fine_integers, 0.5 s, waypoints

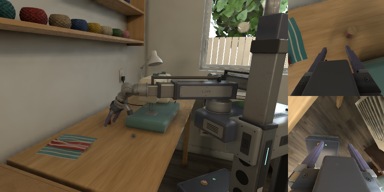R 459 -171 10, 0 0 -100, 0 -100 0, 80. L 311 706 43, 42 29 -86, 58 -81 1, 62. Camera -635 917 436, 89 -39 -24, -40 -92 2
45945,-17139,1022,31403,0,-8,8000,31114,70612,4337,-27511,-8863,-7646,6166

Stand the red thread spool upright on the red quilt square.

45910,-17087,1027,31403,-3,-29,8000,33199,69151,5337,-29125,-3397,-9378,6166
